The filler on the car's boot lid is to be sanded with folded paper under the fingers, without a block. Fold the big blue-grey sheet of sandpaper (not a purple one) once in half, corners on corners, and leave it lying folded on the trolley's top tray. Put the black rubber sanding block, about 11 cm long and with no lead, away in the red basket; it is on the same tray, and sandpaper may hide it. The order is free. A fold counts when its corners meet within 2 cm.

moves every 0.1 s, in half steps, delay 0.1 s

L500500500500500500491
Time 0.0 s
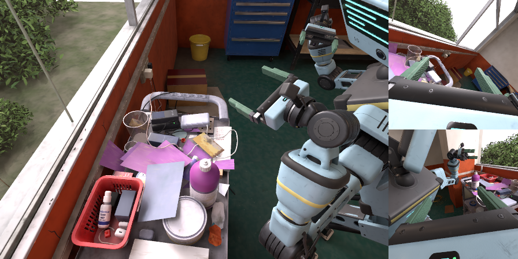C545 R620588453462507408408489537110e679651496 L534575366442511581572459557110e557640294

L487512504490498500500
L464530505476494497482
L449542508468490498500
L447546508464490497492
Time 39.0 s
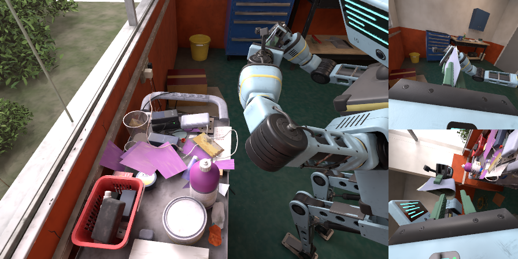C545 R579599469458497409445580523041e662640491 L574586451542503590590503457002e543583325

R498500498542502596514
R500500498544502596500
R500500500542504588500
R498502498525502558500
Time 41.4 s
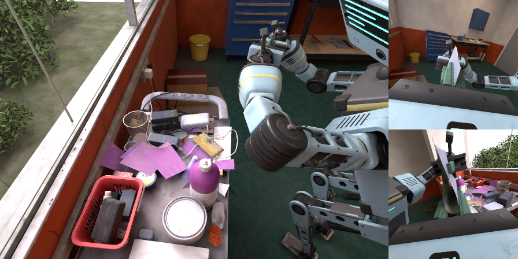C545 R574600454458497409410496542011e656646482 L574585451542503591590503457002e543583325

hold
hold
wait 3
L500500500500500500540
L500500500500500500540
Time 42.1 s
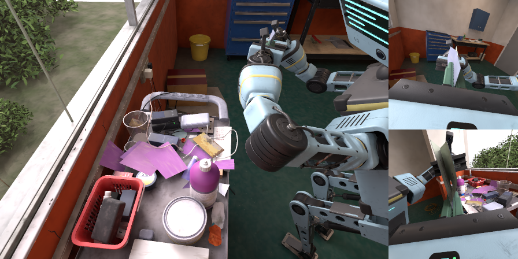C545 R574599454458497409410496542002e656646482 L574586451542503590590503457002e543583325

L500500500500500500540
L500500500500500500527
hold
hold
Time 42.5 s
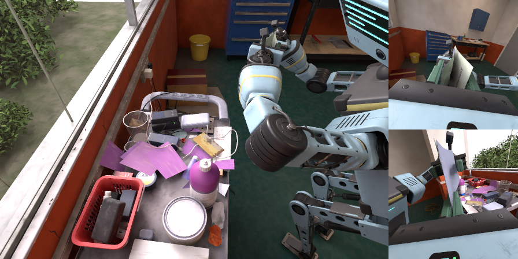C545 R574599454458497409410496542002e656646482 L574586451542503591590503457044e543583325

L497516495
L491546484
L486568477
L485574475
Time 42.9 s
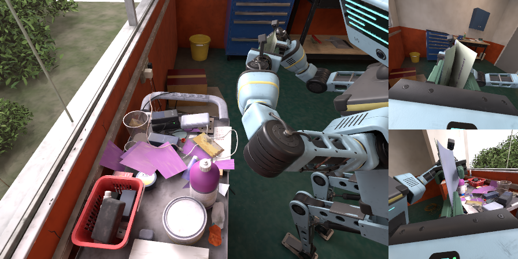C545 R574599454458497409410496542002e656646482 L572594448542503591591503458044e542590322

L489556482
L496526491
hold
hold
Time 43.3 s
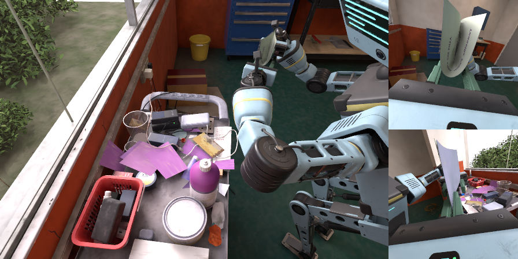C545 R574599454458497409410496542002e656646482 L571601446542503590590503457044e541595319

L500500500500500500460
L500500500500500500460
L500500500500500500460
L500500500500500500470
hold
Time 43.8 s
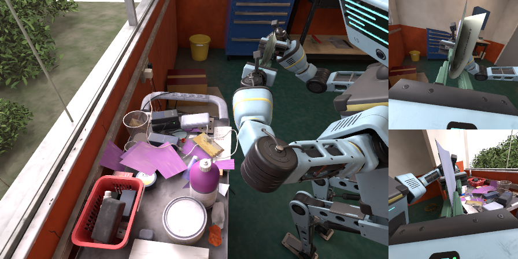C545 R574599454458497409410496542002e656646482 L571601446543503590590503457009e541595319

hold
hold
hold
hold
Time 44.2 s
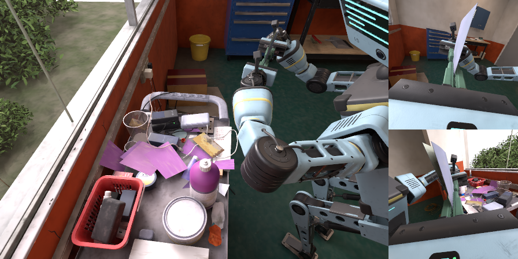C545 R574599454458497409410496542002e656646482 L571601446542503591590503457002e541595319

hold
R500500500485500471500 L500500500513500529500
R500500500473498442500 L500500500527502558500
R500500500467498428500 L500500500533502572500
R500500502467498428500e505496507 L500500500533502572500
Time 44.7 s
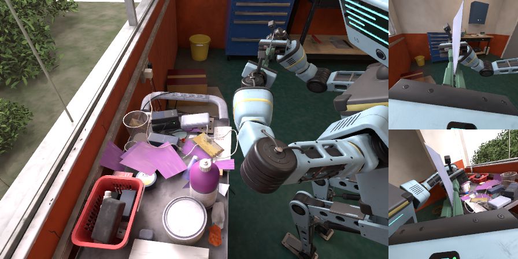C545 R574599453458497409412526540002e657645484 L571601446542503591585533459002e541597319

R500500502467498428500 L502500498533504570500
R499500504468500433500 L500502498532504567500
R499500506478502457500 L501502496520502543500
R500498508491502484500 L501500496507502516500
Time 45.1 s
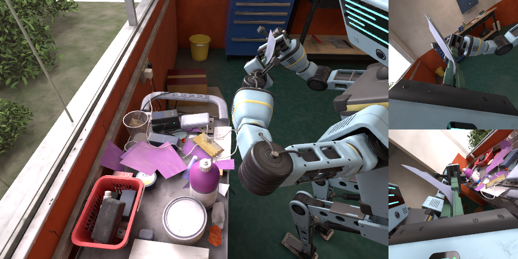C545 R574600453458498409436572527002e658644485 L571601446542503591558576471003e540600320

R500500508
hold
hold
R498498508513502529500 L501500494487500471500
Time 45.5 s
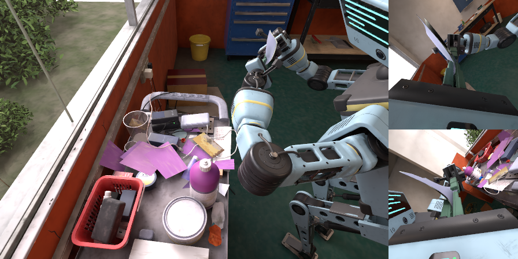C545 R574600453459498409438574526002e658644485 L571601446542503591555578472002e540600320

R498498508525504558500 L501500494473500442500
R501500506531504571500 L501500496467500430500
R501500506533504574500 L502502498467500428500
R499500504535502574500 L500500498465498426500
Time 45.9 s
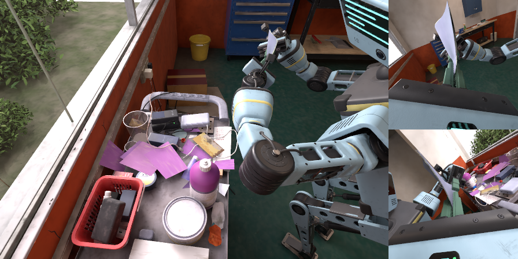C545 R574599454457497410414532539002e657646483 L571601446542503591583539460002e540597319

R500500500531502569532 L500500498469498431500
R500500500520502543500 L500500498479498459500
R500500500 L500502500491500484500
L500500500498500498500
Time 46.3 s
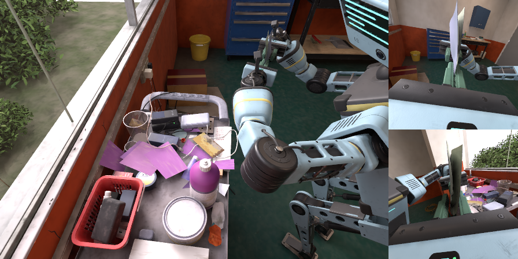C545 R574599454457497410410496543034e656646482 L571601446542503590590503457002e541595319

R503500505
R516500534
R528502565
R536504578
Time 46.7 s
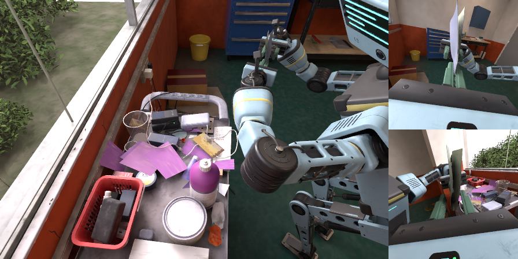C545 R577599460457497410410497543034e658645485 L571601446542503591591503458002e541595319

R535504574 L500500502
R522502545
R507500516
hold
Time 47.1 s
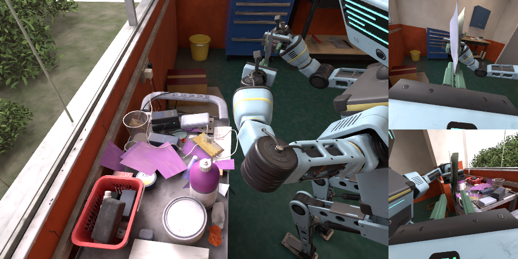C545 R582600471457497410410497543034e662644489 L571601446542503591590504458002e541595319

hold
L503508486498514508500
L506518471499528516500
L505524464499534518500
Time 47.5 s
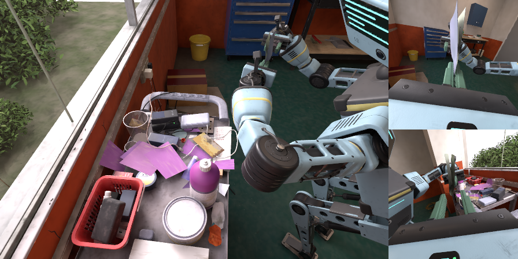C545 R582600471457497410410497543034e662644489 L571603443551506586586509449002e542594319

L507524465497534518500
L507524465496534520500e503482507
L505524464496532520500e502482511
L499522463496532520500
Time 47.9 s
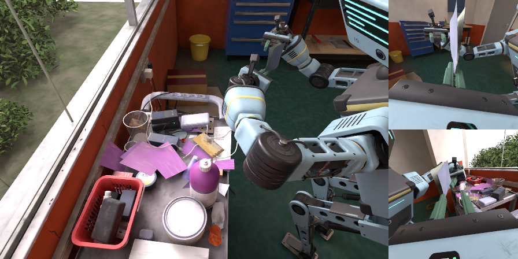C545 R582600471457497410410497543034e662644489 L572608435568516571569518430002e542591320

L493522464498532520500
L489524463498532522500
L485524462496530522500
L479522459495530524500
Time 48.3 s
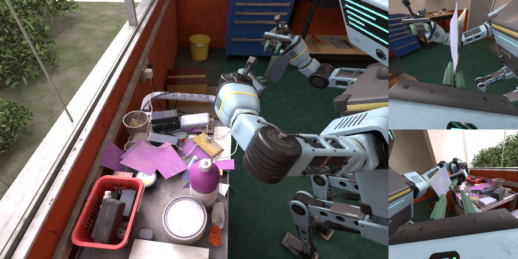C545 R582600471457497410410497543034e662643489 L570613427579529554548525416002e542589322

L477522459495530526500
L473520460495530526500
L467520461495530526500
L461518460495528526500
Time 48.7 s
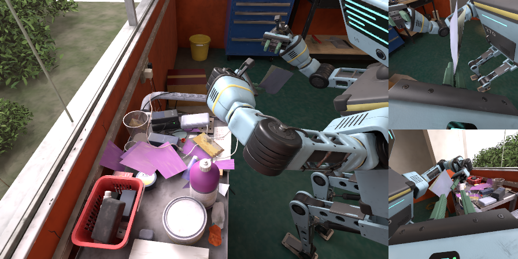C545 R582600471457497410410497543034e662643489 L564617418582545535523529407002e542586326

L457518461495526526500
L452516462495526527500
L448516461494526529500
L443514460494526529500
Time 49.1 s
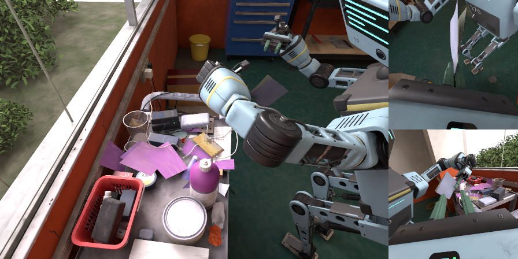C545 R582600471457497410410497543034e662643489 L554621409576562517499528404002e542583329

L438514461492524529500
L434512463490522531500
L430510464490522531500
L426508463490520531500
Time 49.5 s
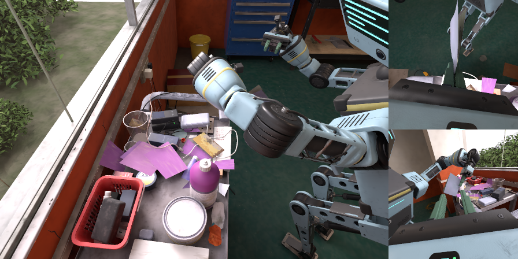C545 R582600471457497410410497543034e662643489 L540624401563578501478519404002e543580333

L422508462490520533500
L418508462488518532500
L415506463486516532500
L412504462485516534500
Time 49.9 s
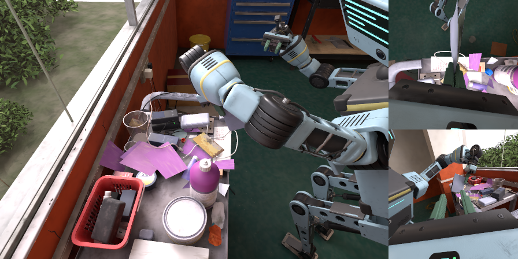C545 R582600471457497410410497543034e662643489 L522625392543589486463503407002e544578337

L414504461483516533500
L412504458482512531500
L411504456478510530500
R500500500 L413504455476510530500
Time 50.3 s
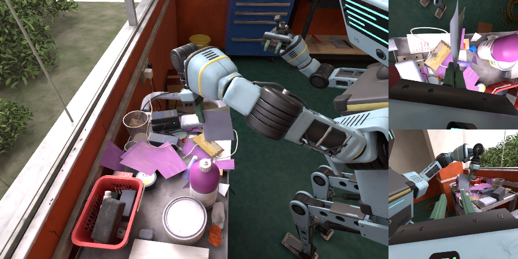C545 R582600471457497410410497543034e662643489 L504626383520593471457482412002e544576342

L417504455474510528500
L422506452473508525500
L426508451471506525500
L430512450469504523500
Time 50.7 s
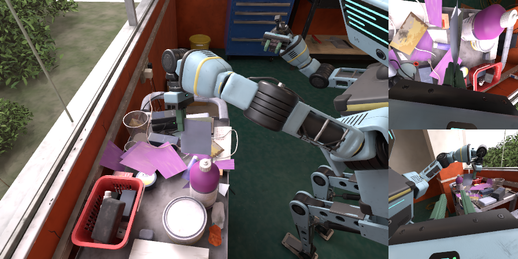C545 R582600471457497410410497543034e662644489 L487626373502587451458457421002e544577348

L437514449468504520500
L445518449466504518500
L451522448467502514500
L461528452469500510500e489536516
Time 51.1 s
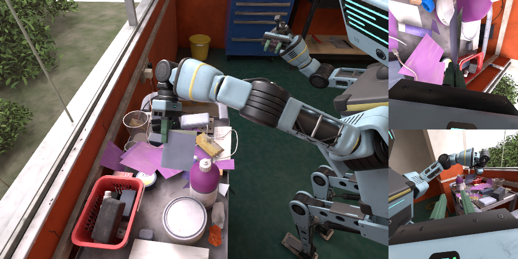C545 R582600471457497410410497543034e662643489 L475630361491573432463434435002e542582354

L470534457472500509500e490536510
L481546464480500506500e490532498
L490554469489500504500e492526490
L499560475495500503500
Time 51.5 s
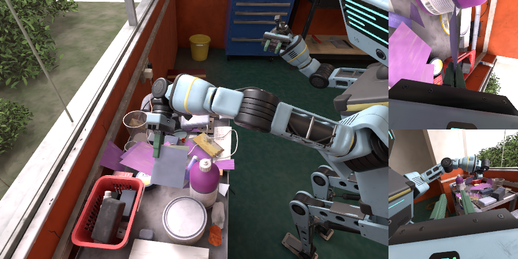C545 R582600471457497410410497543034e662644489 L471639353488561422467423445002e540589354

L502562478
L503558482
L503548486
L502528492
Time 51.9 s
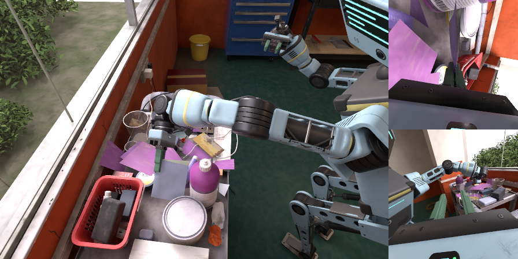C545 R582600471457497410410497543034e662644489 L471651349487560421467422446002e538593352

hold
hold
hold
hold
L500500500498500500520
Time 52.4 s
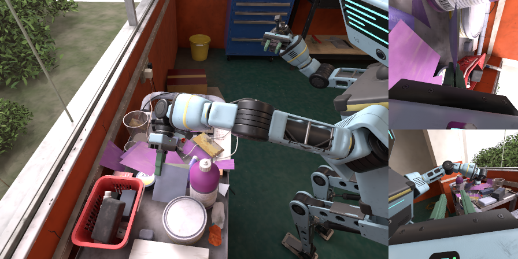C545 R582600471457497410410497543034e662644489 L471652349487560421467423446002e538593352

hold
hold
hold
L502500509502502498500
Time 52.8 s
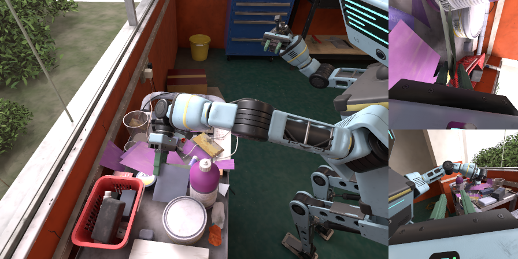C545 R582600471457497410410497543034e662644489 L471652349488560421467422446022e538593352

L505500525
L507498538502502498500
L506498542503502496500
L506500540503502496500
